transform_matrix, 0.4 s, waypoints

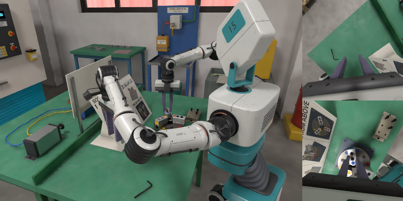R 430 31 135, 0 0 -100, -83 -55 0, 24. L 380 440 199, 0 0 -100, 99 -16 0, 50. Base. Camera -234 885 697, 61 -67 -42, -74 -67 -2
right matrix: 0.554 -0.832 0.000 0.430 -0.832 -0.554 0.001 0.031 -0.001 0.000 -1.000 0.135; gripper: 0.024
left matrix: 0.160 0.987 0.000 0.380 0.987 -0.160 -0.001 0.440 -0.001 0.001 -1.000 0.199; gripper: 0.050
base: 0.000 0.000 0.000

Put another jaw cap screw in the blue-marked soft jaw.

right matrix: 0.561 -0.828 0.000 0.429 -0.828 -0.561 0.001 0.028 -0.001 0.000 -1.000 0.144
left matrix: 0.159 0.987 0.000 0.380 0.987 -0.159 -0.002 0.440 -0.002 0.000 -1.000 0.198
